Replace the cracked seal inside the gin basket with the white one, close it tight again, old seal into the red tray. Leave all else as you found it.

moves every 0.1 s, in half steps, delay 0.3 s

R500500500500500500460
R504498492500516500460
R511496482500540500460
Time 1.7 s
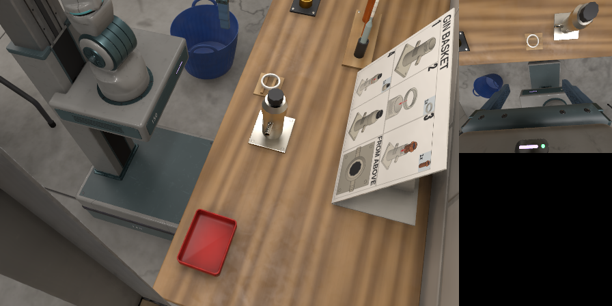C560 R496659439500600500469500405110e409586447

R522494466500566500482
R531492452500586500500
R539492441500598500500
R541492435500600500500
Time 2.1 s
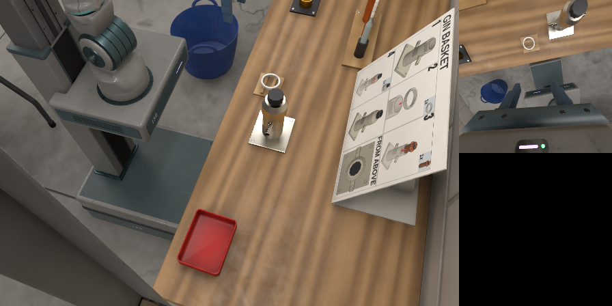C560 R498659436500600500451500413054e410586446

R543492433500600500500
R543494433500600500500
R543498433500600500500
R543502433499600498500
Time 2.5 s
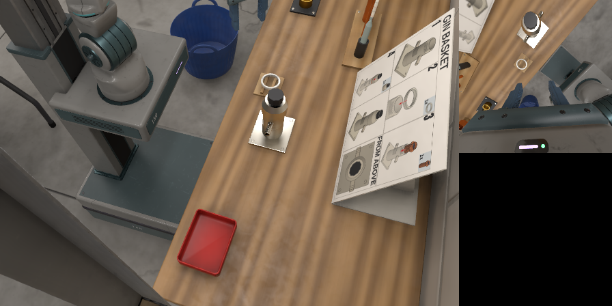C560 R505657422499600500405500468054e418586441

R543506433497600500500
R541510435500600500500
R539520439500600500500
R535530444499600498500
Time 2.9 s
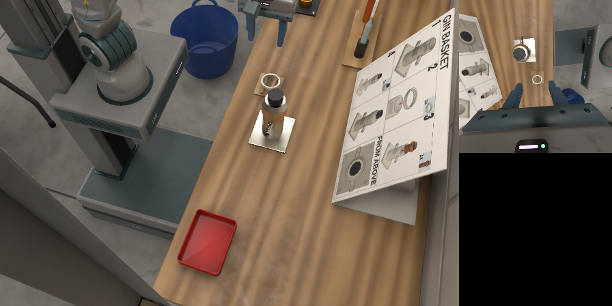C560 R514656407500600500409500541054e429587432

R531540457499600498500
R520546470499600498500
R511542484498586501500
R505532494500564500500
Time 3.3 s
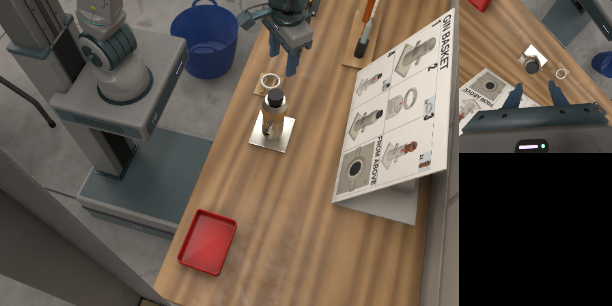C560 R522662395500600501462500593054e439590424

R502518499499538498500
R499508498
R498502501500502500500
R500500500
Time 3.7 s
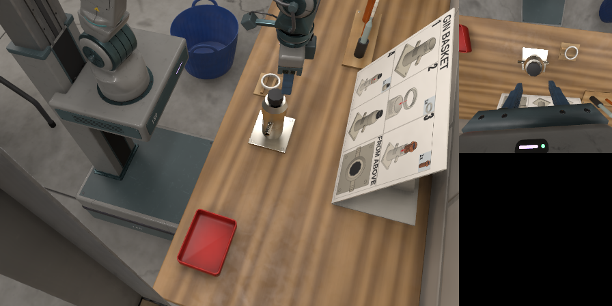C560 R524670392500600500518500598054e444592422

hold
R487512500
R467530499
R466544501
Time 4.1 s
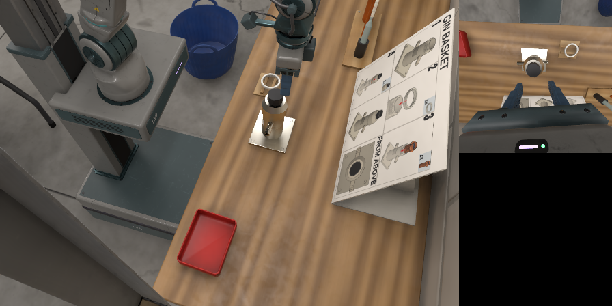C560 R524670392500600500521500598054e444592422

R481552502
R496550501
R500536500e506504488
R498520501
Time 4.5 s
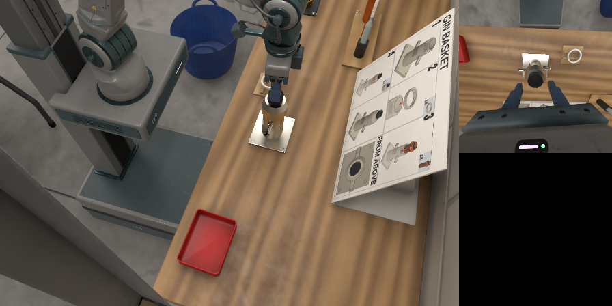C560 R518677392500600500521500598054e441591423

R499510498
R500506500
R500502500
hold
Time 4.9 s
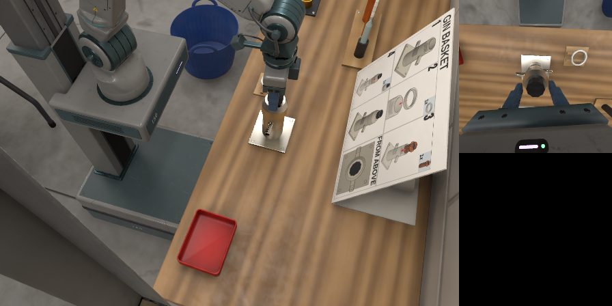C560 R518684392500600500521500598054e443592422

R500500500500500500460
R500500500500500500460
R500500500500500500460
R500500500500500500490
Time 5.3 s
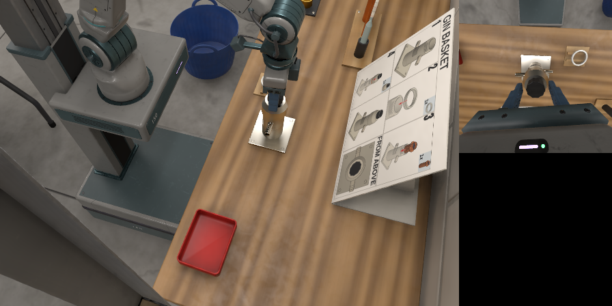C560 R518685392500600500521500598054e443592421

R500500500500500500490
R500500500500500500490
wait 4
R500500500500474500500
R500498500500444500500
R500498500500416500500
R500498500500396500500
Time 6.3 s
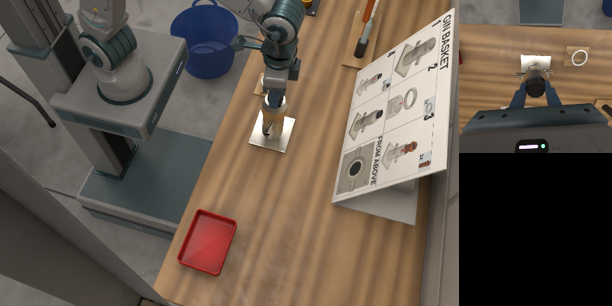C560 R518685392500600500521500598036e443592421

R500498500500388500500
R500498500500386500500
R500498500500386500500
R498498501500386500500e492502483
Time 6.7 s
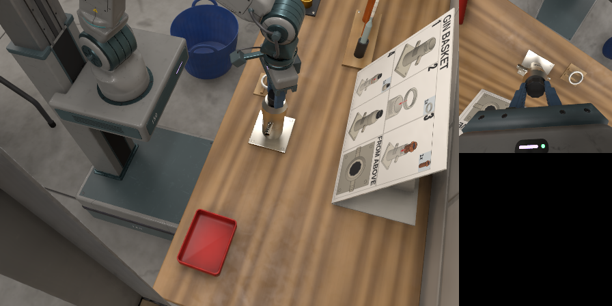C560 R518685392500600500463500593036e442592420

R498498501500384500500
R498498501500384500500
R498498501500386500500
R498498501500386500500
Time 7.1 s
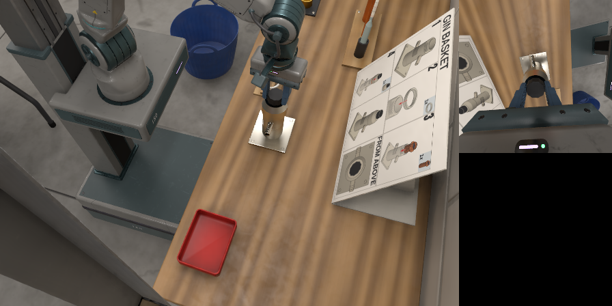C560 R519685391500600500406500533036e441592418

R498498501500386500500
R498498501500386500500e493504478
R498498501500386500500
R498498501500384500500
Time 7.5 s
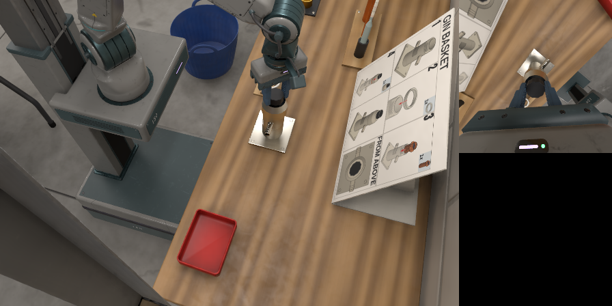C560 R519685392500600500413500450036e440592415

R496498501501384502500
R496498501501386502500
R497498500500386500500e491508472
R497500500500386500500
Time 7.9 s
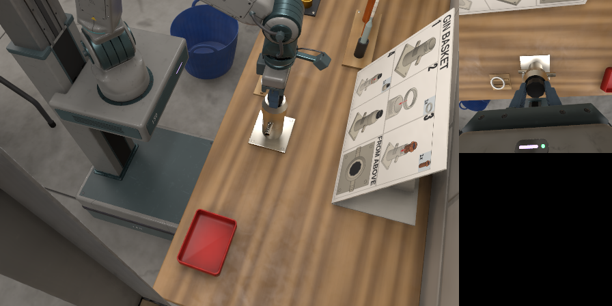C560 R519685392500600500482500402036e439593411

R497500500500386500500
R497500500500386500500
R497500500500386500500e492516459
R497500500500386500500
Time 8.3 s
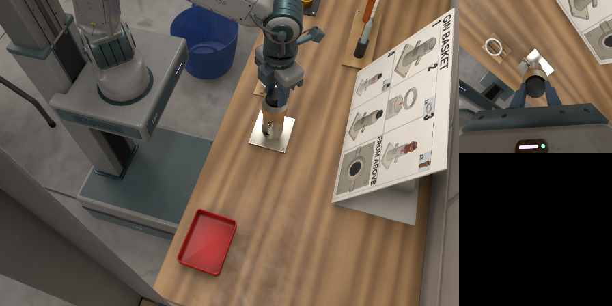C560 R519685393500600500563500422036e437595405

R497500500500386500500
R499500498500384500500
R499500498500384500500e494530445
R499500498501386502500
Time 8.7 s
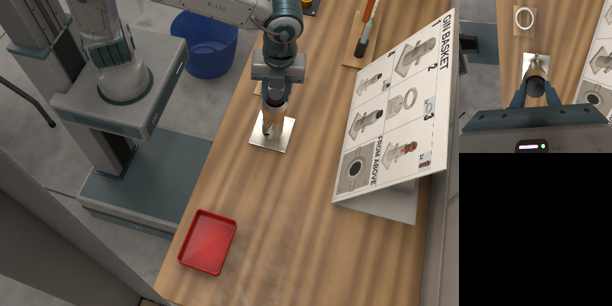C560 R518685393500600500600500497036e435598397

R500500500501386502500
R500500500500390500500
R500500500500408500500
R500500500500430500500
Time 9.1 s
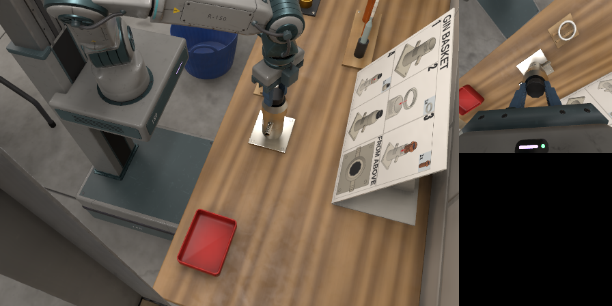C560 R518684392500600500567500574036e433604386

R500500500500460500500
hold
hold
R500500500500500500514
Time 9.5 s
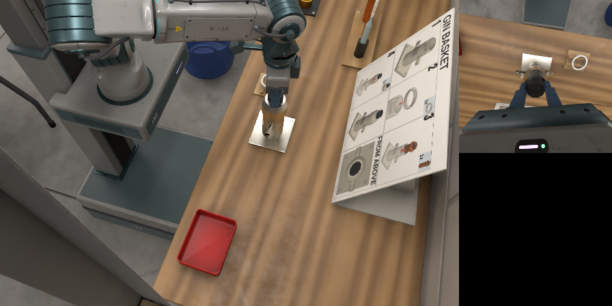C560 R518684392500600500504500600036e433610377

R500500500500500500512
hold
hold
R498500501500504500500
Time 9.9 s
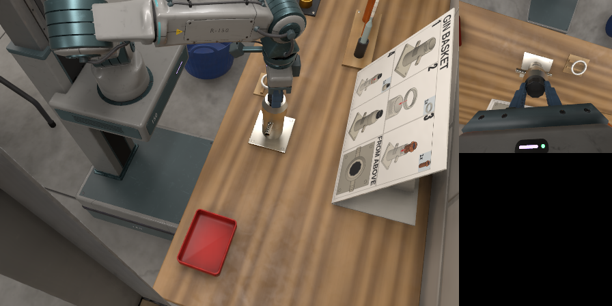C560 R518684392500600500498500600038e433611377

R498500501500526500500
R500498500500552500500
R500498500500580500500
R500500500500602500500e501468542
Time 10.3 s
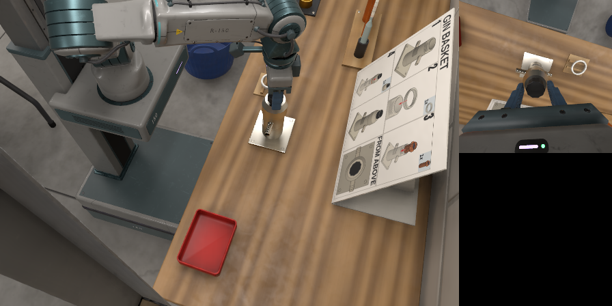C560 R518684392500600500499500600048e433611377

R500500500500610500500
R500500500500612500500
R500500500500612500500
R500500500500612500500
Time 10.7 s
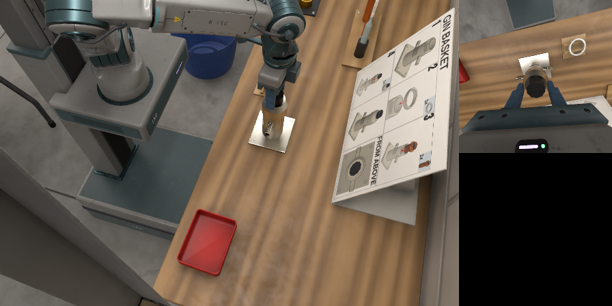C560 R518684392500600500553500585048e433605384

R500498500500612500500
R500498500499612498500
R500500500500612500500e506486535
R500500500500612500500
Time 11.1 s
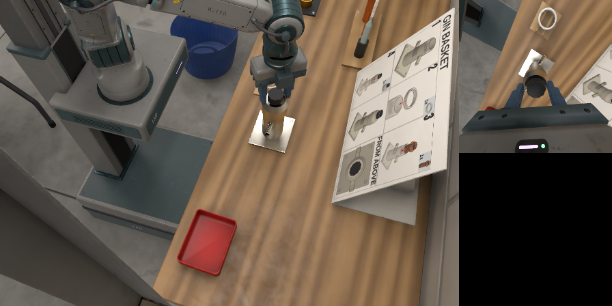C560 R518685393500600500599500517048e435599395

R502500499500612500500
R501500502500612500500
R500500500500612500500
R499500498500612500500e506496518
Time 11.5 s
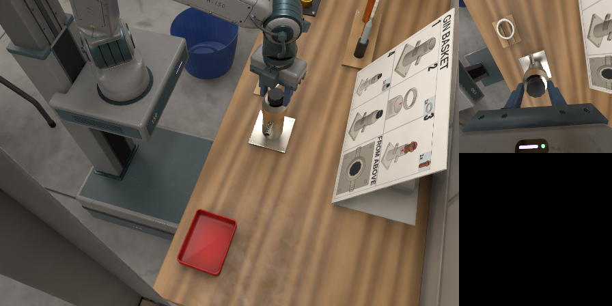C560 R518684393500600500578500437048e437595404

R498500501500612500500
R500500500500612500500
R500500500500612500500
R500500500500612500500
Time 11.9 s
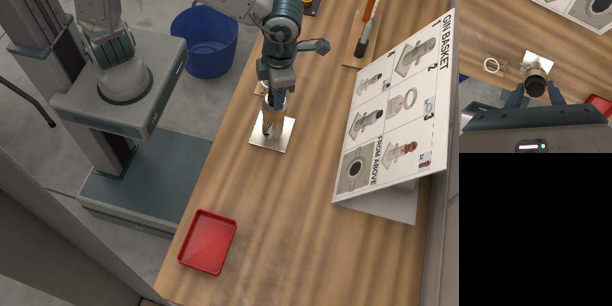C560 R519684392500600500505500400048e438593410

R500500500500612500500
R500500500500612500500
R500500500500612500500
R500500500500612500500e503498508
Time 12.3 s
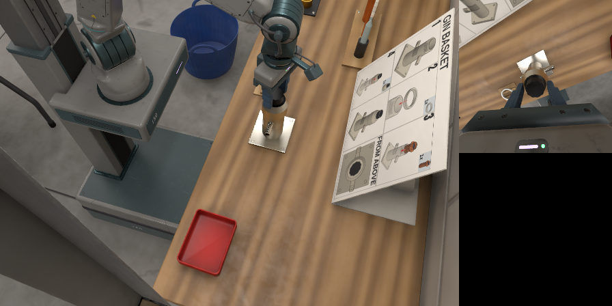C560 R519685392500600500428500430048e440592414

R500500500500612500500
R499500498500612500500
R500500500500610500500
R500500500500612500500
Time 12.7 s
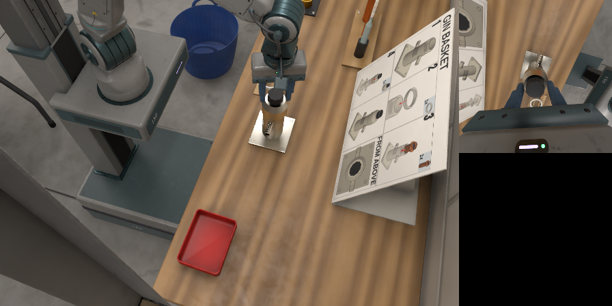C560 R519685392500600500400500507048e441592417

R500500500500612500500
R500500500499610498500
R500500500500596500500
R500500500500578500500
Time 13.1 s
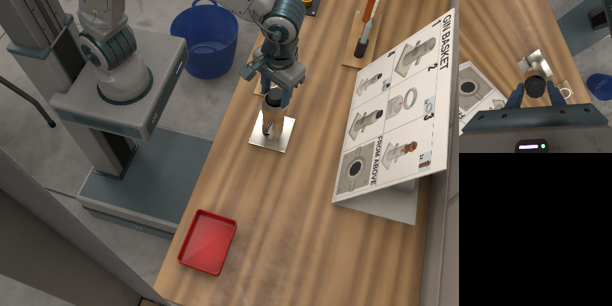C560 R518685392500600500439500579048e442592420

R500500500500556500500
R498500501500536500460
R499500498500518500460
R500500500500504500463e498502494
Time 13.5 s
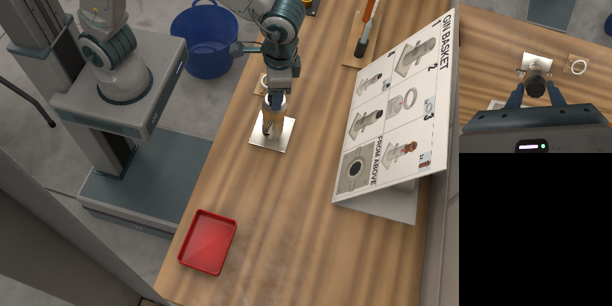C560 R518685392500600500506500600048e443592422

hold
R500500500500496500500
R500500500500474500500
R500500500500446500500
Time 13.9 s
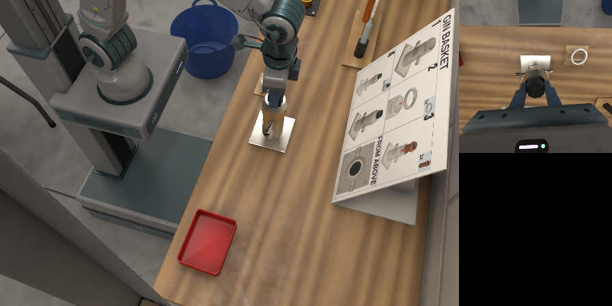C560 R518685392500600500523500597037e443592422

R500500500500416500500
R500498500500396500500
R500498500500388500500
R500498500500386500500
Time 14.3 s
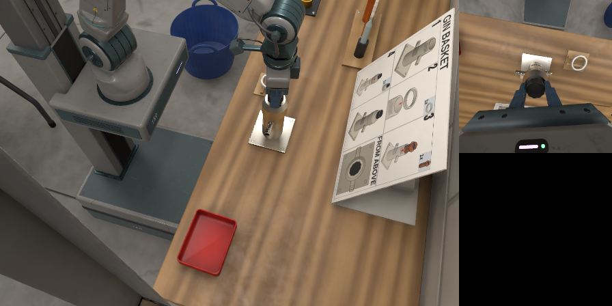C560 R518685392500600500503500600037e443592421

R500498500500384500500e494500485
R500498500500384500500
R498498501500386500500
R498498501500386500500
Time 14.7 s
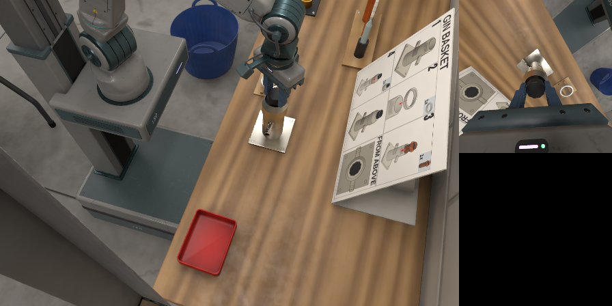C560 R518685391500600500429500571037e442592419

R498498501500384500500
R498498501500384500500e491502482
R498498501500386500500
R498498501500386500500
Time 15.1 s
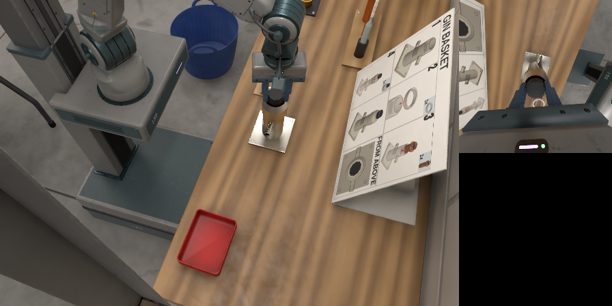C560 R519685391500600500400500492037e441592417

R497498502500386500500
R496498501500384500500
R496498501500384500500e492506476
R497498500500386500500
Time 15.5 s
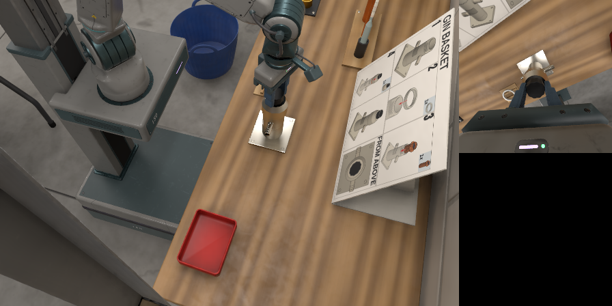C560 R519684392500600500441500419037e440593413

R497498500500386500500
R497498500500386500500
R497498500500386500500
R497498500500386500500e493512463
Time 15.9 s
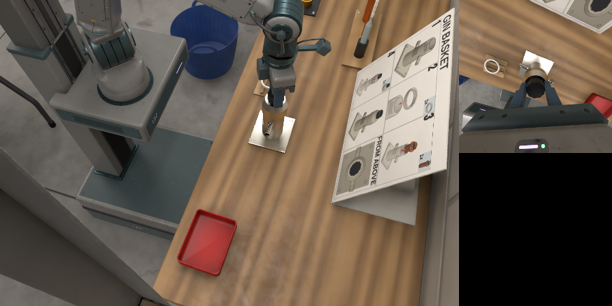C560 R519684393500600500524500403037e438594408

R497500500500384500500
R499500498500384500500
R499500498500386500500
R499500498500386500500e493526450
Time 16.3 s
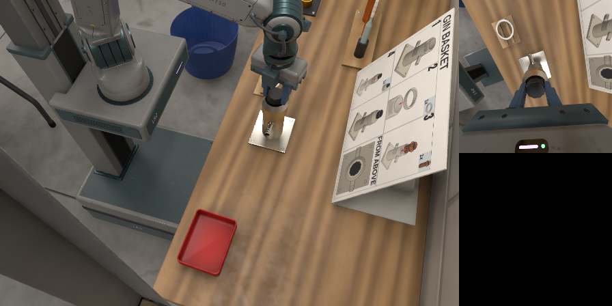C560 R519684393500600500589500455037e436596402

R499500498500386500500
R499500498500386500500
R499500498500386500500
R499500498500388500500
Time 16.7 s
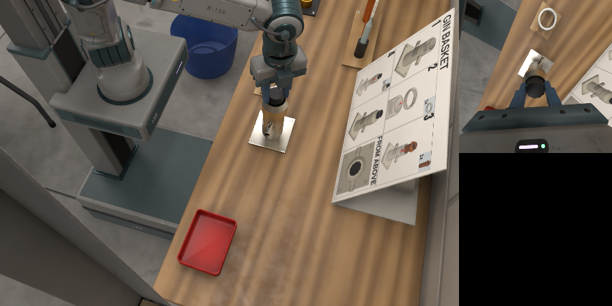C560 R518684393500600500592500539037e434600393

R500500500500406500500
R500500500500430500500
R500500500500460500500
hold
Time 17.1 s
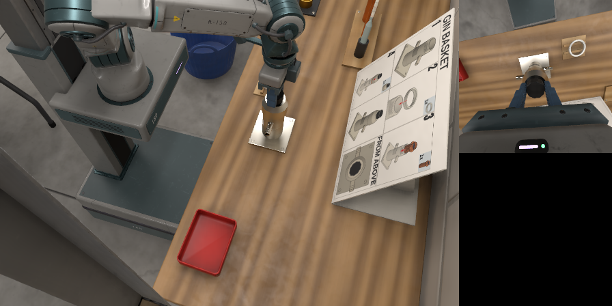C560 R518684392500600500531500595037e433607382

hold
R500500500500500500515
R500500500500500500511
hold
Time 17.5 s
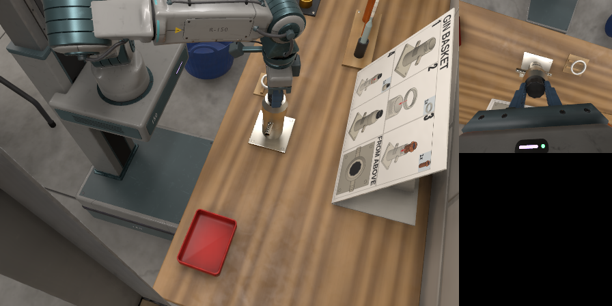C560 R518684392500600500498500600037e433610377

hold
R500500500500504500500
R500500500500526500500e502494506
R500500500500554500500
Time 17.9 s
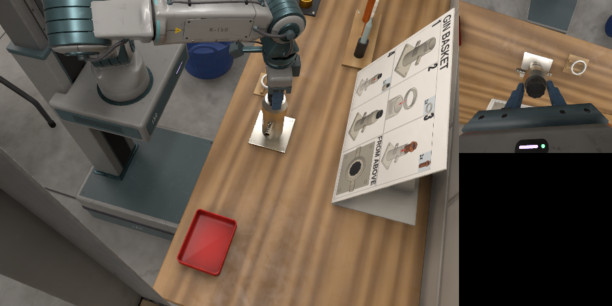C560 R518684392500600500498500600048e433610377

R500500500500582500500
R500500503500600500500
R500498503500610500500
R500498500500612500500
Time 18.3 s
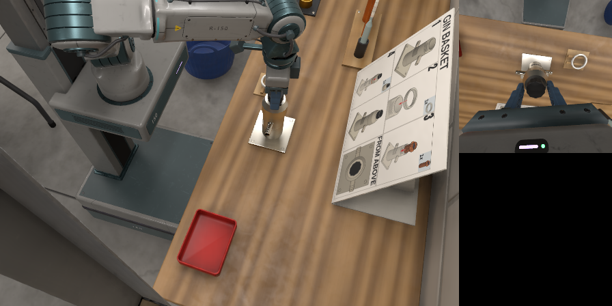C560 R518684392500600500518500598048e433609379

R500500500500612500500
R500500500500612500500
R500500500500612500500e507482540
R500500500500612500500
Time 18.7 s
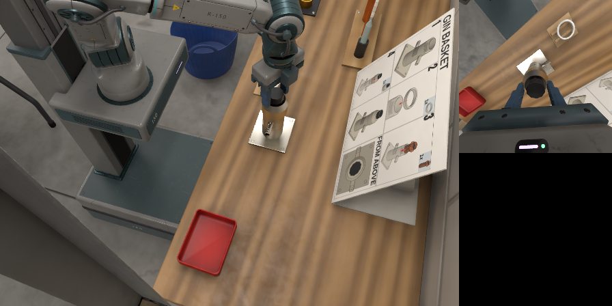C560 R518684393500600500583500556048e434601391

R499500498500612500500
R500498500500612500500
R500500500500612500500
R502500499500612500500
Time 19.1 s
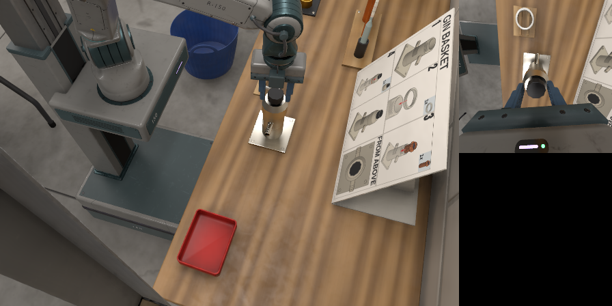C560 R518684393500600500597500475048e436596400

R500500500500610500500
R500500500500610500500e505496516
R500500500500612500500
R499500498500614500500
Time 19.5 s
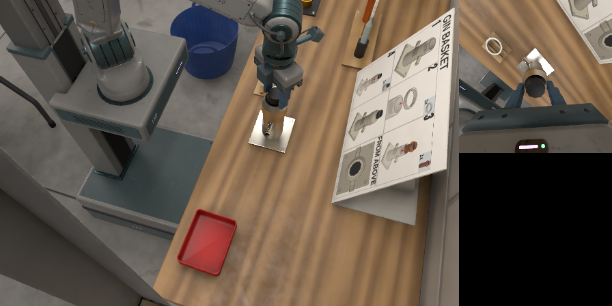C560 R519684393500600500545500411048e438594408

R498500501500612500500
R500500500500612500500
R500500500500612500500
R500500500500612500500
